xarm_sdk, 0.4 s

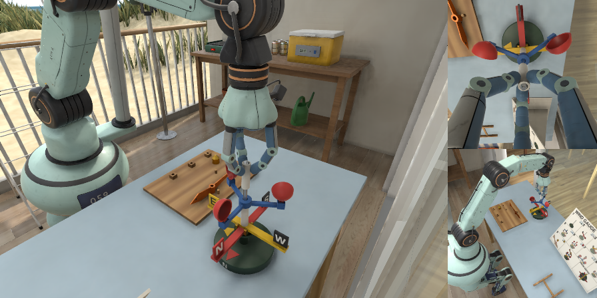R 550 76 984, 0 0 -100, 81 -58 0, 10, tips 0 -11 146, 13 8 147, -12 7 146. Base. Camera 759 -238 1240, -55 66 -51, 78 63 -2
arm.set_servo_cartesian([550.1, 76.3, 983.6, 180.0, 0.0, 54.3])
arm.set_gripper_position(62)
arm.move_thumb(0.0, -11.3, 146.3)
arm.move_index(12.7, 7.5, 146.6)
arm.move_middle(-11.9, 6.5, 146.1)
base.move(0.0, 0.0, 0.0)

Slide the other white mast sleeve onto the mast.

arm.set_servo_cartesian([549.5, 76.7, 955.9, 179.9, 0.0, 54.3])
arm.set_gripper_position(0)
arm.move_thumb(1.0, -4.4, 143.0)
arm.move_index(2.6, 1.1, 141.4)
arm.move_middle(-5.0, 3.3, 142.8)
base.move(0.1, 0.2, 0.0)
